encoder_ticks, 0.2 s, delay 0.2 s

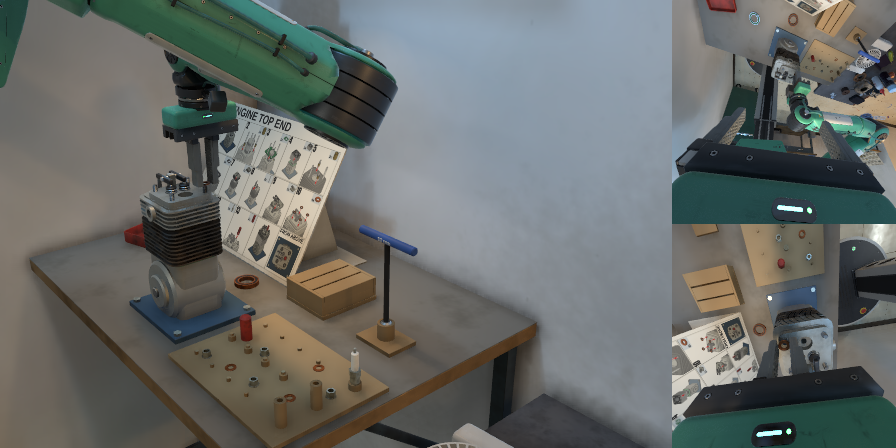R joints 50 40 -76 123 58 -94 2, 418 -137 241, 0 0 -100, -97 24 0, 17. L joints 112 -3 -119 50 -27 103 -135, 603 -61 558, -55 -7 -83, -1 -100 9, 110. Torso joints 822. Base. Camera -348 -987 610, 74 56 -38, 60 -80 -1
2617,2505,1178,3443,2702,974,2066,17,3317,2009,694,2623,1739,3217,512,110,822,0,0,2048

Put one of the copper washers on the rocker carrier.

2613,2508,1176,3445,2698,977,2066,14,3317,2009,694,2622,1739,3217,512,110,822,0,0,2048
